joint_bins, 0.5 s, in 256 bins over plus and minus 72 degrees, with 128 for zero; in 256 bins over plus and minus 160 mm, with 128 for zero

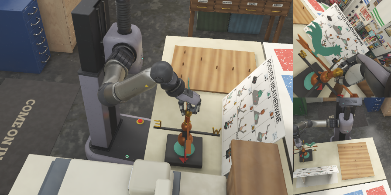R joints 140 79 83 71 -83 -97 -14, 427 -468 1023, 0 1 -100, 99 17 0, 11, tips 6 22 105, 17 52 105, 5 38 60, -8 35 52. Torso joints 572. Base. Camera 485 -1252 1799, -19 71 -67, 97 25 -1

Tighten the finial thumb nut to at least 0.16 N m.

128 128 128 128 128 128 128 57 129 116 130 126 140 130 128 128 128 128 128 128 128 128 128 128
